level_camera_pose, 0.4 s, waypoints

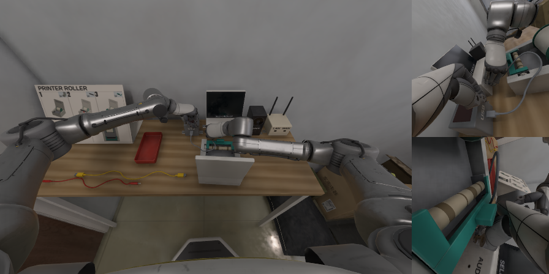R 39 556 524, 0 73 68, -100 4 -4, 2, tips 16 37 134, 17 63 136, 7 48 67, -11 47 61. L -61 496 521, 19 98 7, -91 21 -35, 0, tips 18 -46 134, 18 -55 136, 7 -48 68, -11 -47 60. Base. Head -3 48. Camera 1451, 0 75 67, 100 0 0
R510639381500573568400504496002t500500500i500500500m500500500r500500500 L485624380519598507409521465000t500500500i500500500m500500500r500500500 B500500500 E500500

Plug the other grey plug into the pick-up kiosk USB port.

R510639381501574567400504497000t503530487i506469485 L484624380519598507408521465000t503473487i506528486m500501500 B500499500
